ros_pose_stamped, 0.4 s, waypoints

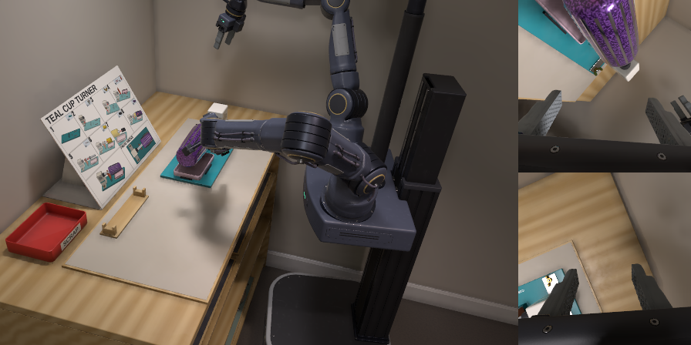R 518 -443 301, 30 -16 -94, -47 -88 0, 60. L 466 33 183, 7 -87 -50, 53 -39 75, 96. Base. Camera 313 1292 892, 1 -84 -55, -99 -7 9
right_pose: {position: {x: 0.5178, y: -0.4431, z: 0.3014}, orientation: {x: 0.956, y: -0.238, z: 0.167, w: 0.042}}
right_gripper: {position: 0.0603}
left_pose: {position: {x: 0.4663, y: 0.0329, z: 0.1826}, orientation: {x: 0.826, y: 0.257, z: -0.108, w: 0.491}}
left_gripper: {position: 0.0961}
base: {forward: 0.0000, left: 0.0000, turn_left: 0.000}

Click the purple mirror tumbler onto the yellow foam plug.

right_pose: {position: {x: 0.5180, y: -0.4431, z: 0.3016}, orientation: {x: 0.956, y: -0.238, z: 0.167, w: 0.042}}
left_pose: {position: {x: 0.4278, y: 0.0481, z: 0.2054}, orientation: {x: 0.888, y: 0.178, z: -0.059, w: 0.419}}
base: {forward: 0.0000, left: 0.0002, turn_left: 0.001}
